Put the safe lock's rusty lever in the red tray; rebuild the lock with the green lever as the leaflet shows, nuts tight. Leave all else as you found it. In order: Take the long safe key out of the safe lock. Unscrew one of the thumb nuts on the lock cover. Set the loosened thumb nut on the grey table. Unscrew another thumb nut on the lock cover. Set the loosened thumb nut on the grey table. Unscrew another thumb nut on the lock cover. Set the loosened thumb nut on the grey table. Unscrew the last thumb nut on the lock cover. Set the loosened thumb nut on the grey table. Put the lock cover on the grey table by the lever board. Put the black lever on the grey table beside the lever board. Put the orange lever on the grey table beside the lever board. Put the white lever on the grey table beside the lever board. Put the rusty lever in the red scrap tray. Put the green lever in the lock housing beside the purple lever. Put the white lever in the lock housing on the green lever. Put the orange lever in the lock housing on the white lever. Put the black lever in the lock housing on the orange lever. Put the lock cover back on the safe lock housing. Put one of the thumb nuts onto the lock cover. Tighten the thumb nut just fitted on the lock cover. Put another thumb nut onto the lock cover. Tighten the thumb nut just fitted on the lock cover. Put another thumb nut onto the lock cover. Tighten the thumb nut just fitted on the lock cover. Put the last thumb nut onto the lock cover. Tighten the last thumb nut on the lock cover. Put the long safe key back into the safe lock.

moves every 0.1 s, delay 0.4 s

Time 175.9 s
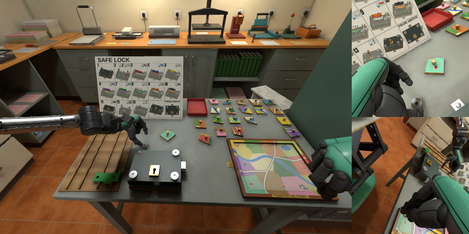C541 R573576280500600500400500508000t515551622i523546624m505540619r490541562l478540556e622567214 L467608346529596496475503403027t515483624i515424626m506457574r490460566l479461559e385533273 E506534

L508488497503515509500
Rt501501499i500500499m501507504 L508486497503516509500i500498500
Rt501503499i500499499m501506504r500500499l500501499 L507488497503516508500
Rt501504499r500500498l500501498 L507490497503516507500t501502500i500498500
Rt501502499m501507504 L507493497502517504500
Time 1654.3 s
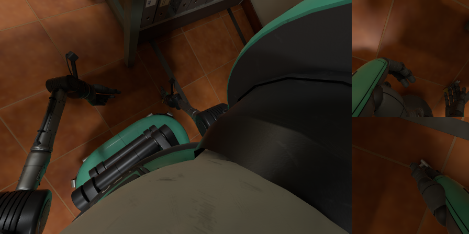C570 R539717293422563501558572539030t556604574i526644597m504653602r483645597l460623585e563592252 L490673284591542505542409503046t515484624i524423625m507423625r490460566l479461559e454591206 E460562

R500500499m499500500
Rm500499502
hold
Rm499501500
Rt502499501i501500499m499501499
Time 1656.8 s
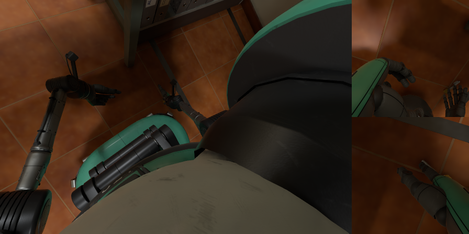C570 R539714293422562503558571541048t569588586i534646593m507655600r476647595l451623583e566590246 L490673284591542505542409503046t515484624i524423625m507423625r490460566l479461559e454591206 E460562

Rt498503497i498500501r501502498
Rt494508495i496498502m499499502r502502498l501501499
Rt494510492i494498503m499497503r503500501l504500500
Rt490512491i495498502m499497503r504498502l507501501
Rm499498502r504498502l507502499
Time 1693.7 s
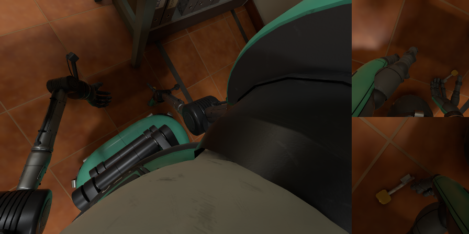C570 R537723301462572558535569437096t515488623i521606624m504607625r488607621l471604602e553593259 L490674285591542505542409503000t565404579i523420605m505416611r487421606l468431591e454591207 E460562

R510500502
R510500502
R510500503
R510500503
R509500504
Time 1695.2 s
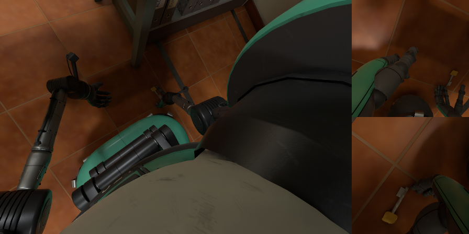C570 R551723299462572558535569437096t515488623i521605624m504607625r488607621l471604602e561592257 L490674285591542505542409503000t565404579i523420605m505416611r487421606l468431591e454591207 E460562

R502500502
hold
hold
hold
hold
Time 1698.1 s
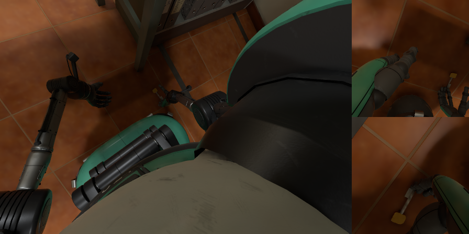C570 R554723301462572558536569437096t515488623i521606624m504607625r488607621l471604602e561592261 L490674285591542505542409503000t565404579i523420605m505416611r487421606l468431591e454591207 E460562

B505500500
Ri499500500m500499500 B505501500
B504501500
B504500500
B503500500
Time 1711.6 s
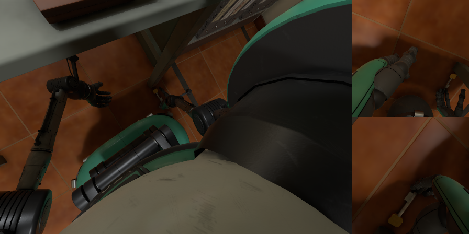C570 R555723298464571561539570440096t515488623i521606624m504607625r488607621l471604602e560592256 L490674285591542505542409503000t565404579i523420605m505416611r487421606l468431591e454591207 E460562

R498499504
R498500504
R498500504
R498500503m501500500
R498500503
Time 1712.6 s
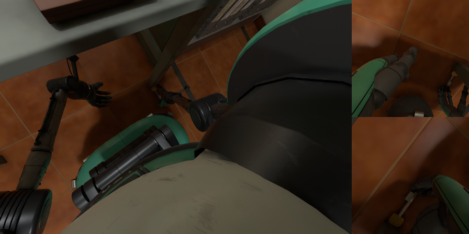C570 R553724302465572560539570440096t515488623i521606624m504607625r488607621l471604602e558593260 L490674285591542505542409503000t565404579i523420605m505416611r487421606l468431591e454591207 E460562

R500497501503500502500m500498500
R500497500503500502500m500497500
R500496500503500502500m500495500
R500495499504500502500m500495501
R500494499504500502500m500496501
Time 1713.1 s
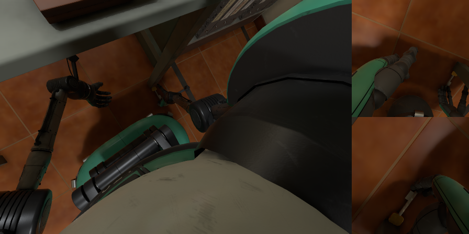C570 R553723302464570561539571441096t515488623i521606624m504609625r488607621l471604602e559592258 L490674284591542505542409503000t565404579i523420605m505416611r487421606l468431591e454591207 E460562

R501493499504500502500m500495501
R501493500503500502500m500495501
R500493500503500502500
R500494501m500494502
R499496501502500501500
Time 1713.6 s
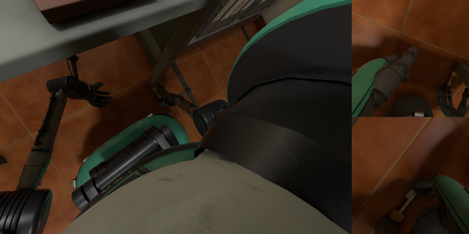C570 R553721302462566565536575445096t515488623i521606624m504608624r488607621l471604602e563592253 L490674284591542505542409503000t565404579i523420605m505416611r487421606l468431591e454591207 E460562

R499497501502500501500
Rm501493501
hold
hold
Rm500493501
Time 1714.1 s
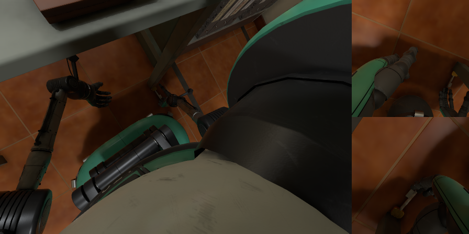C570 R554718301460563567535578447096t515488623i521606624m504608625r488607621l471604602e565591249 L490674285591542505542409503000t565404579i523420605m505416611r487421606l468431591e454591207 E460562

Rm500492501
hold
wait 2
Rm501493502
hold
hold
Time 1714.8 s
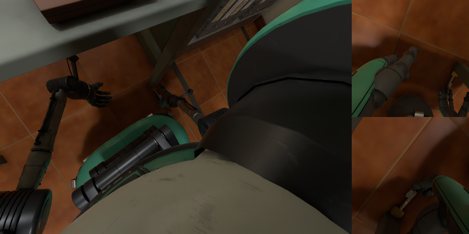C570 R554718301460563567535578448096t515488623i521606624m504607625r488607621l471604602e565591249 L490674285591542505542409503000t565404579i523420605m505416611r487421606l468431591e454591207 E460562

hold
Rm500492501
hold
Rm500491501
hold
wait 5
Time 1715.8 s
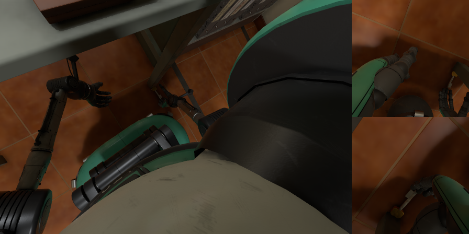C570 R554718301460563567535578448096t515488623i521606624m504606625r488607621l471604602e565591249 L490674285591542505542409503000t565404579i523420605m505416611r487421606l468431591e454591207 E460562

hold
hold
hold
Rm501493501
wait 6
Rm500493501
hold
hold
Rm500493502
hold
hold
Rm500492501
hold
hold
hold
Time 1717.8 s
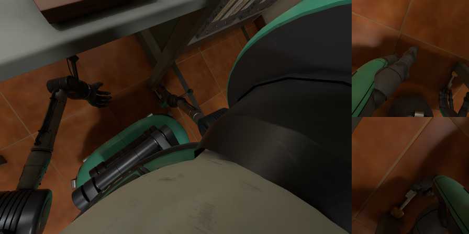C570 R554718301460563567535578448096t515488623i521606624m504607626r488607621l471604602e565591249 L490674285591542505542409503000t565404579i523420605m505416611r487421606l468431591e454591207 E460562

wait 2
R498498503502500501500m501493501
R498496503
R499495503503499502500
R499494502504499503500m501492501
R499493503504499503500
R498493503504500504500
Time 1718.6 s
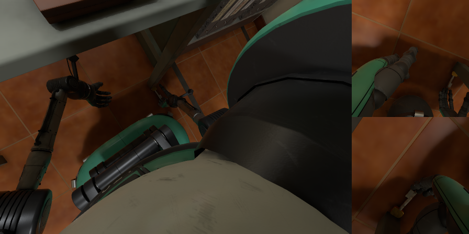C570 R554717301460562567535578448096t515488623i521606624m504607625r488607621l471604602e565591248 L490674284591542505542409503000t565404579i523420605m505416611r487421606l468431591e454591207 E460562

R498492504504500504500
R498492505504499504500
R498491505504499504500
R498491506505499504500
R496491506505499505500
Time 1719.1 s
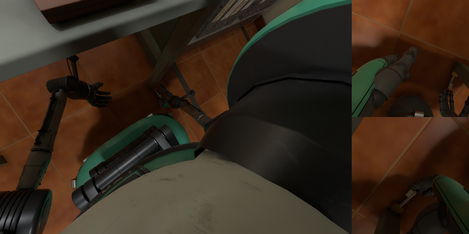C570 R554714301456558569531582452096t515488623i521606624m504606625r488607621l471604602e571589246 L490674284591542505542409503000t565404579i523420605m505416611r487421606l468431591e454591207 E460562

R496491506505500505500
R496491506505500504500
R496492506504500504500
R496492507504500504500
R496493507504500503500m501495502
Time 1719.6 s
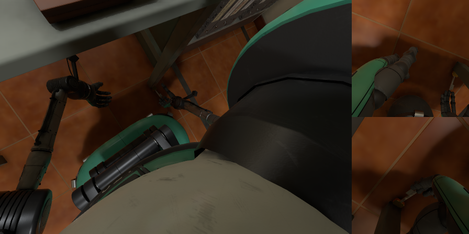C570 R554711301452552571527586456096t515488623i521606624m504606625r488607621l471604602e580587250 L490674285591542505542409503000t565404579i523420605m505416611r487421606l468431591e454591207 E460562

R496494507504499503500m501497502
R496495506504500503500m501499502
Rm500501501
Rm500504501
Rm500505500
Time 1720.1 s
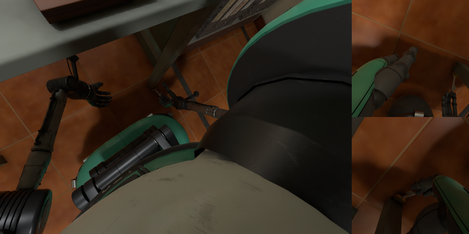C570 R554708302449547572523588458096t515488623i521606624m505600626r488607621l471604602e586584257 L490674285591542505542409503000t565404579i523420605m505416611r487421606l468431591e454591207 E460562

Rm500507500
Rm500507500
Rm500506500
hold
hold
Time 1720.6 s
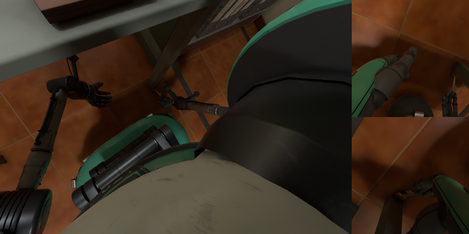C570 R554708302449546572522589459096t515488623i521606624m504602626r488607621l471604602e587583258 L490674285591542505542409503000t565404579i523420605m505416611r487421606l468431591e454591207 E460562

hold
Rm500496502
Rm500495502
Rm500494502
Rm500493502
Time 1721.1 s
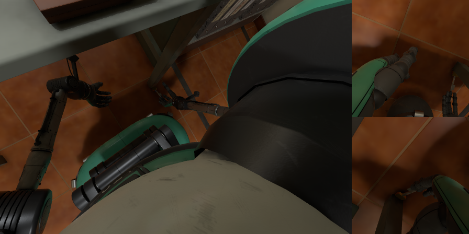C570 R554708302449546572522589459096t515488623i521606624m504611624r488607621l471604602e587584258 L490674285591542505542409503000t565404579i523420605m505416611r487421606l468431591e454591207 E460562

Rm501493502
Rm501493502
Rm501493501
hold
hold
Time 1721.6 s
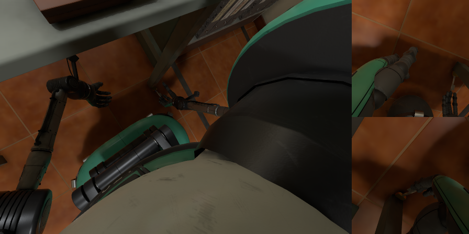C570 R554708302449546572522589459096t515488623i521606624m504609625r488607621l471604602e587584258 L490674285591542505542409503000t565404579i523420605m505416611r487421606l468431591e454591207 E460562

Rm500499501
Rm500501501
Rm500503501
Rm500504501
Rm500505500
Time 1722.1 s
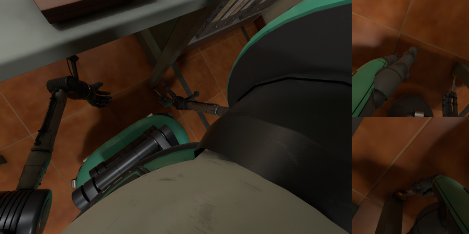C570 R554708302449546573522589460096t515488623i521606624m504601625r488607621l471604602e587584258 L490674285591542505542409503000t565404579i523420605m505416611r487421606l468431591e454591207 E460562

Rm500505500
Rm500504500
hold
hold
R497499504502500501500
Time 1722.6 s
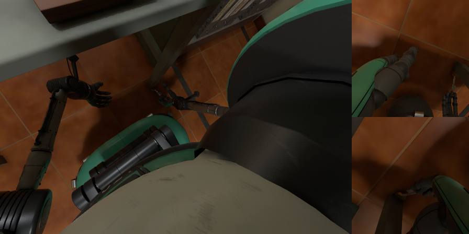C570 R554708302449546572522589459096t515488623i521606624m504606625r488607621l471604602e587584258 L490674285591542505542409503000t565404579i523420605m505416611r487421606l468431591e454591207 E460562

Rm501497501
hold
Rm500495502
Rm500495502
Rm500495502
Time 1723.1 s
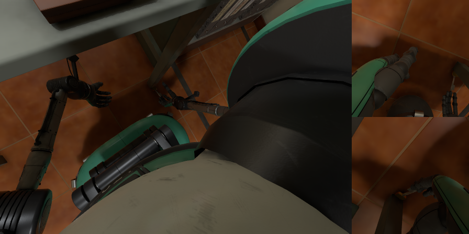C570 R554708302448546572522589459096t515488623i521606624m504610625r488607621l471604602e587583258 L490674285591542505542409503000t565404579i523420605m505416611r487421606l468431591e454591207 E460562

Rm500495502
Rm500495501
hold
Rm501496501
hold
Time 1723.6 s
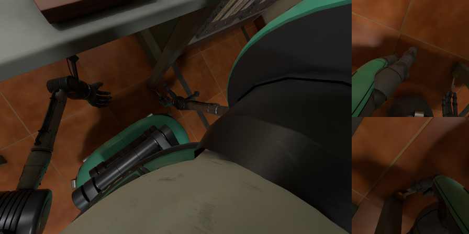C570 R554708302448546572522589459096t515488623i521606624m504608625r488607621l471604602e587583258 L490674285591542505542409503000t565404579i523420605m505416611r487421606l468431591e454591207 E460562

hold
Rm500500501
hold
Rm500501501
Rm500502501
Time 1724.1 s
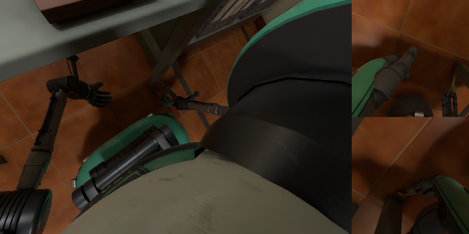C570 R554708302448546572522589459096t515488623i521606624m504603626r488607621l471604602e587583259 L490674285591542505542409503000t565404579i523420605m505416611r487421606l468431591e454591207 E460562

hold
Rm500502500
hold
Rm501500500
hold
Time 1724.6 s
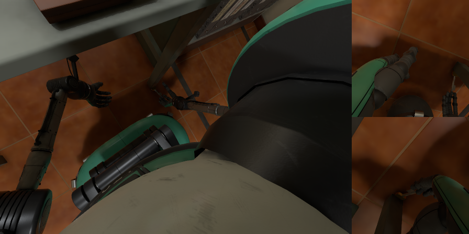C570 R554708302448546572522589459096t515488623i521606624m504605626r488607621l471604602e587583259 L490674285591542505542409503000t565404579i523420605m505416611r487421606l468431591e454591207 E460562

hold
Rm500498501
Rm500497501
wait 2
Rm500497502
hold
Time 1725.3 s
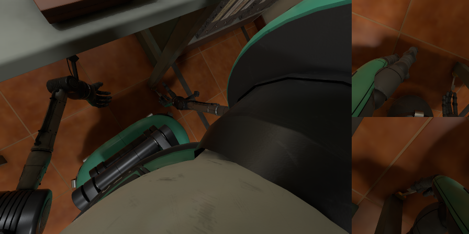C570 R554708302448546572522589459096t515488623i521606624m504608625r488607621l471604602e587583259 L490674285591542505542409503000t565404579i523420605m505416611r487421606l468431591e454591207 E460562

Rm500497502
Rm501497501
hold
hold
hold
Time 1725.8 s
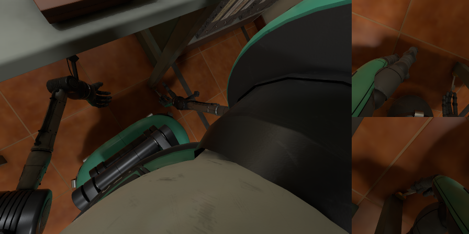C570 R554708302448546572522589459096t515488623i521606624m504607625r488607621l471604602e587583259 L490674285591542505542409503000t565404579i523420605m505416611r487421606l468431591e454591207 E460562

Rm500498501
hold
hold
Rm500499501
hold
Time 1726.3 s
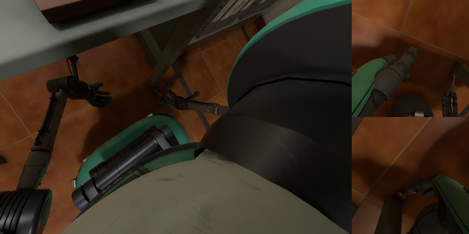C570 R554708302448546572522589459096t515488623i521606624m504606625r488607621l471604602e587583259 L490674285591542505542409503000t565404579i523420605m505416611r487421606l468431591e454591207 E460562

Rm500500501
hold
hold
Rm500500501
hold
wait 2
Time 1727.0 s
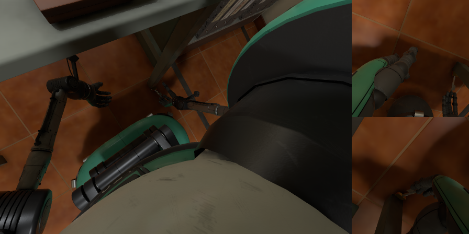C570 R554708302448546572522589459096t515488623i521606624m504606625r488607621l471604602e587583259 L490674285591542505542409503000t565404579i523420605m505416611r487421606l468431591e454591207 E460562

hold
hold
hold
Rm500498500
hold
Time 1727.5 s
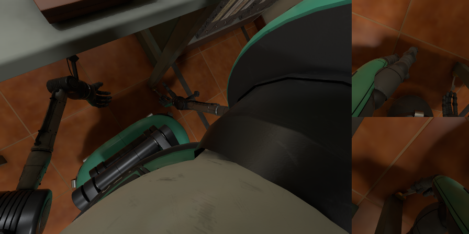C570 R554708302448546572522589459096t515488623i521606624m504607625r488607621l471604602e587583259 L490674285591542505542409503000t565404579i523420605m505416611r487421606l468431591e454591207 E460562

hold
R497498504
Rm500498501
hold
Rm500500501
Rm500501500
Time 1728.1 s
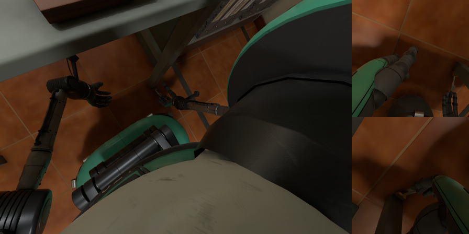C570 R554708302448546572522589460096t515488623i521606624m504607625r488607621l471604602e587583258 L490674285591542505542409503000t565404579i523420605m505416611r487421606l468431591e454591207 E460562

hold
hold
hold
Rt500502501i500499501m500499500r500498500l501499501
R500500500t500504501i500496501m500496499r500496500l501497502
